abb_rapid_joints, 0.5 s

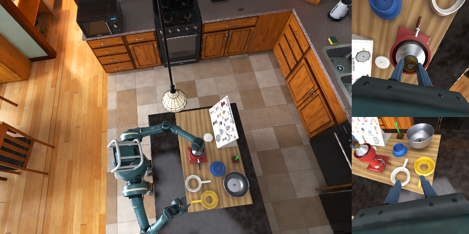R joints 11 65 23 127 -97 88 7, 422 -344 1219, 64 30 -71, 42 -91 -1, 49. L joints 94 6 -78 50 -95 102 -42, 585 57 1160, 0 1 -100, -100 -7 0, 33. Torso joints 508. Base. Camera 446 -385 2900, 0 41 -91, 99 -15 -7
T_ROB_R: MoveAbsJ [11.2,64.7,23.3,126.9,-97.3,87.5,6.7], vmax, fine, tool0;
T_ROB_R: g_MoveTo 49.3;
T_ROB_L: MoveAbsJ [93.8,6.3,-78.0,50.2,-95.3,102.4,-42.1], vmax, fine, tool0;
T_ROB_L: g_MoveTo 32.9;
Set_torso [507.8];
Set_base [0.0,0.0,0.0];

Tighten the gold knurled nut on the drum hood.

T_ROB_L: MoveAbsJ [94.1,6.7,-78.7,50.4,-94.1,101.9,-81.4], vmax, fine, tool0;
T_ROB_L: g_MoveTo 0.0;
Set_base [-0.3,0.2,0.0];
